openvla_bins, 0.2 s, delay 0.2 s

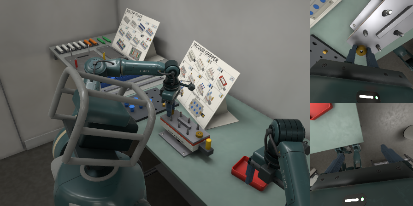R 300 242 767, 1 84 54, 57 44 -69, 110. L 70 38 1272, 1 84 54, -38 51 -78, 29. Base. Camera 821, -1 -84 -54

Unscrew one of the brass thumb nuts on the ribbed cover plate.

128 128 128 128 128 128 255 128 128 128 128 141 136 102 128 128 128
